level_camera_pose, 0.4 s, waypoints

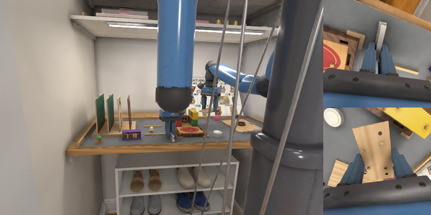R 270 208 920, 1 100 0, -74 0 68, 56. L 46 305 769, 0 100 0, -96 0 -29, 12. Base. Camera 328, 1 22 98, 100 -2 0
R567552480501600500426500568056 L511576442500600500404500471012 B500500500

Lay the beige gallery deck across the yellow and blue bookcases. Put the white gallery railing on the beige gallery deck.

R554547482500600500462500592052 L511576442500600500404500471009
